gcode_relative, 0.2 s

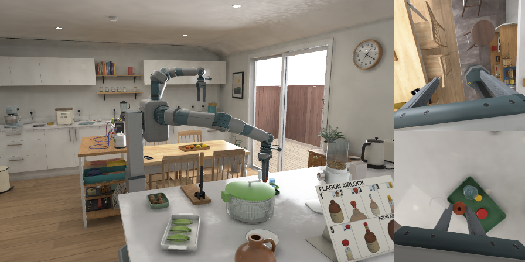R 635 -582 85, 0 0 -100, -80 -60 0, 39. L 552 331 538, 0 0 -100, 0 -100 0, 128. Base. Camera -362 -2002 680, 34 92 -17, 94 -35 -1

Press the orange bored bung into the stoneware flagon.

T1 G91 G1 X-5.8 Y14.3 Z42.1 A0.0 B0.0 C-0.3 S29.8
